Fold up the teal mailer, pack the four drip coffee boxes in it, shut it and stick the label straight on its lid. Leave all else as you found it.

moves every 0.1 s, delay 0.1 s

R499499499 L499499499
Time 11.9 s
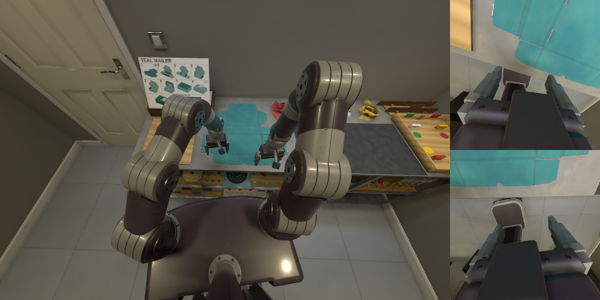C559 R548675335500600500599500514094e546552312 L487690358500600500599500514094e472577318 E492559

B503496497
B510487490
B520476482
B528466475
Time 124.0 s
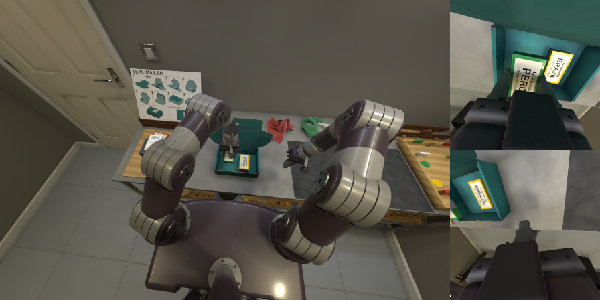C558 R573683338469595503595531491000e575568305 L504694359500600500600500491056e485579324 E506558

L499520498
L498539497
L498547497500499499500
L499546497
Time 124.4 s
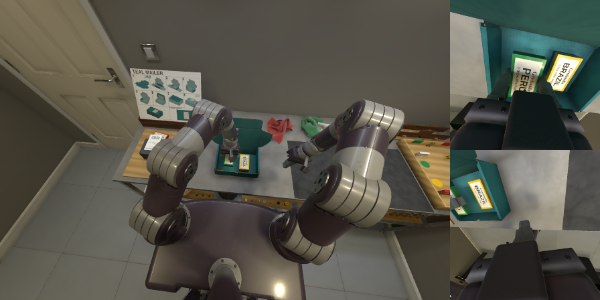C558 R573683338469595503595531491000e575568305 L503709358500600499600500491056e487591328 E506558

L499532498
L500515499
L500505499
L500502499500500500517
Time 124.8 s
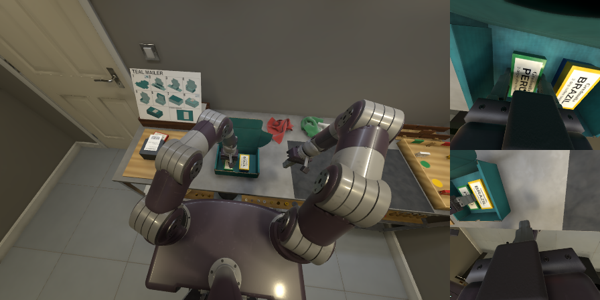C558 R573683338469595503595531491000e575568305 L504718358500600499600500491056e488599329 E506558

hold
L500499500
hold
L499496499
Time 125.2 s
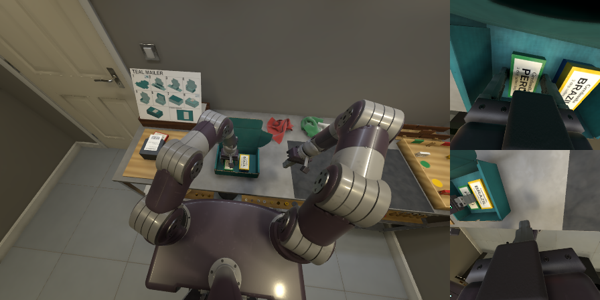C558 R573683338469595503595531491000e575568305 L504718358500600499600500491073e488599329 E506558

L498478499
L495460500
L488453501
L480455502
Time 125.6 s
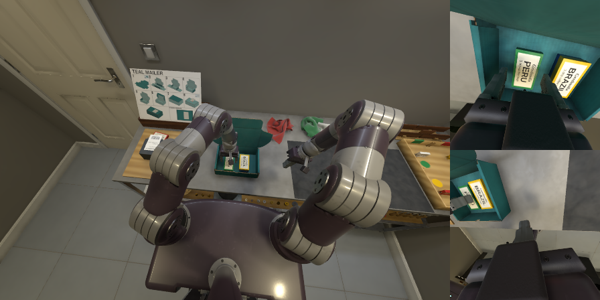C558 R573683338469595503595531491000e575568305 L502704359500600500600500491073e485587327 E506558

L470462503500498500500
L461470506501495501500
L454481508502490501500
L450489510503487501500
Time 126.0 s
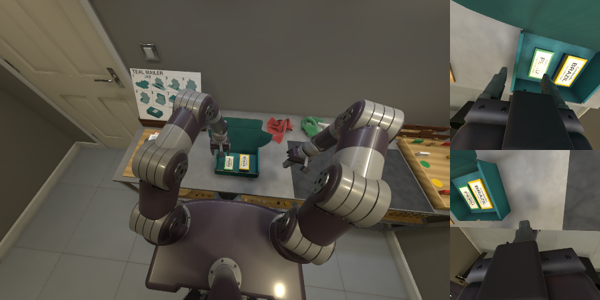C558 R573683338469595503595531491000e575568305 L486691361500600502600500500073e474575325 E506558

L450496511504486502500
L450500512504486502488
L450502513504486502500
L449502515504485502486
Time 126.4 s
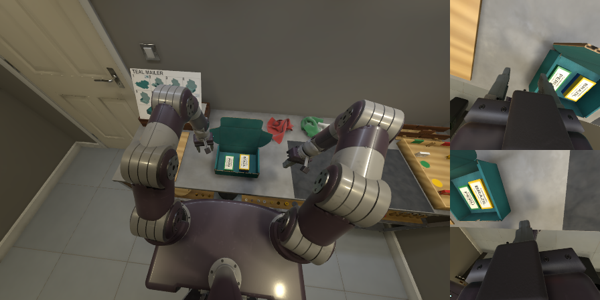C558 R573683338469595503595531491000e575568305 L465691367498600507598500520061e462574326 E506558

L449502517504485502500
L451501519505485502486
L453500522505486502500
L454499524504486502487
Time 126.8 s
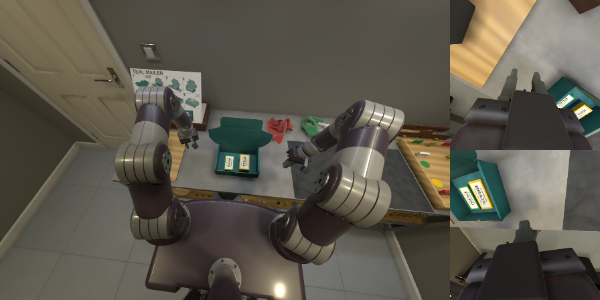C558 R573683338469595503595531491000e575568305 L444692375494599513591500541033e450577329 E506558

L455499526504485502500
L456499528505485502488
L458499529505486502500
L458498530505486502494
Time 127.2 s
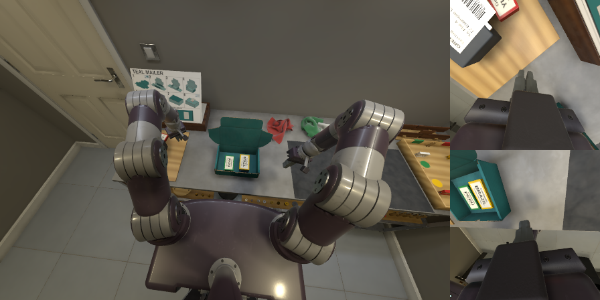C558 R573683338469595503595531491000e575568305 L425691387489598516580499560005e441583332 E506558

L458498530505485502500
L458499529505485502500
L457502528505485502500
L458504527505485502500
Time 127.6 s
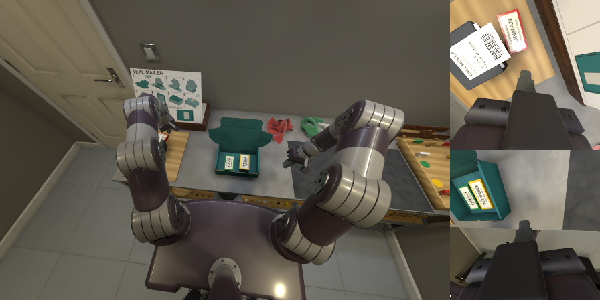C558 R573683338469595503595531491000e575568305 L407692400483597519565496576000e433594336 E506558

L465505522505486502500
L473506515505487502500
L485504507504492502500
hold
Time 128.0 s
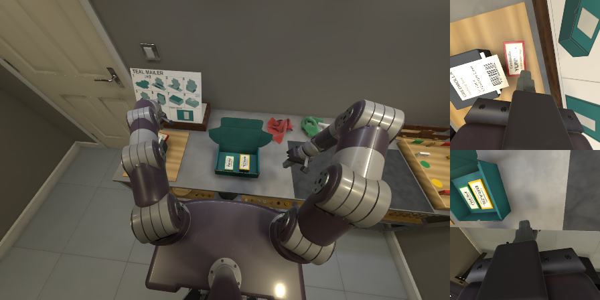C559 R574683337470595503595531491000e576568305 L395694407478595521551493586000e429605338 E506558

L500498499501499501500
L500498499
hold
L500502499
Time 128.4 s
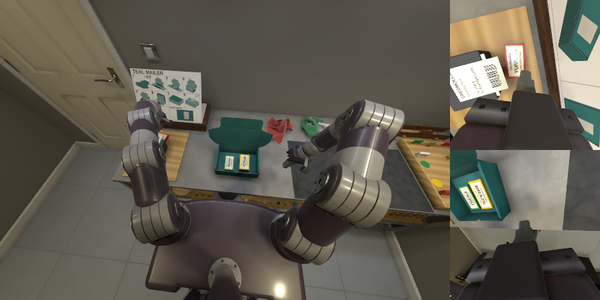C558 R573683338469595503595531491000e575568305 L395694407477595521550493586000e429605338 E506558

L499513500
Re500501500 L499526500e498523505
L498532499
L498531498
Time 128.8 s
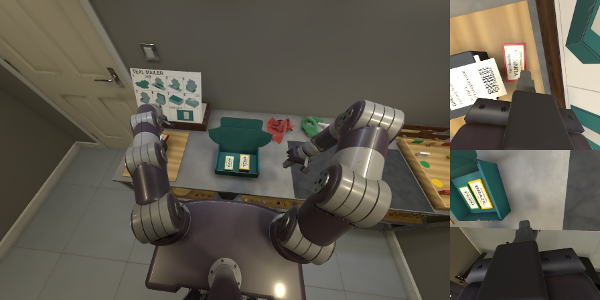C559 R573683338469595503595531491000e575568305 L394706407477595521550493586000e428613339 E506558

L499522498
L500512499
L500506499
L501504499
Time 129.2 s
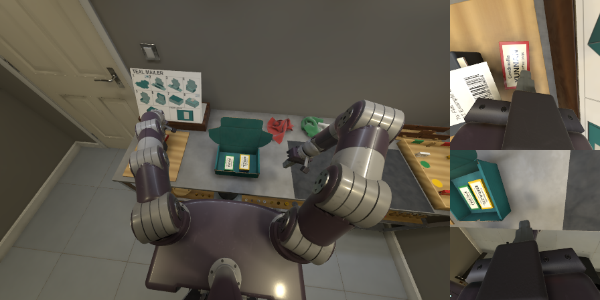C559 R574683338470595503595531491000e575568305 L394711407477595521550493586000e428620339 E506558

L504502499
L509502499
L515502497
L520502495
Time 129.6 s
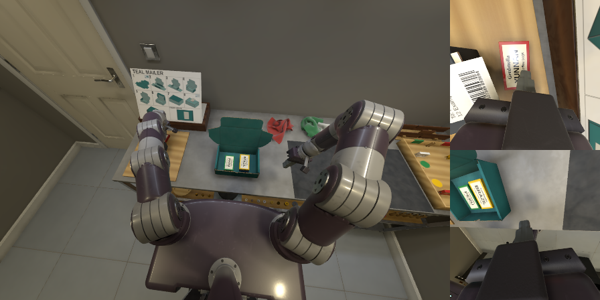C558 R573683338469595503595531491000e575568305 L397711408477595522550492586000e429619340 E506558

L524501495
L527501494
L528501494
L528502494
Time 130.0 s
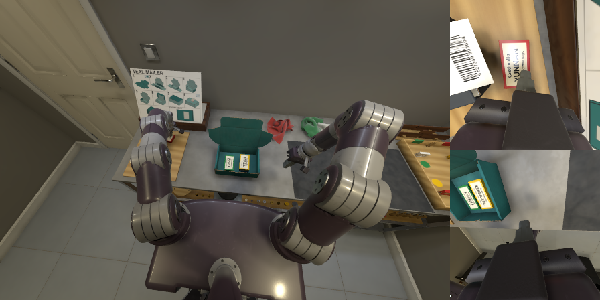C558 R573683338469595503595531491000e575568305 L408711406477595522550492586000e435613341 E506558

L527502494
L524502494
L517502495
L512501496
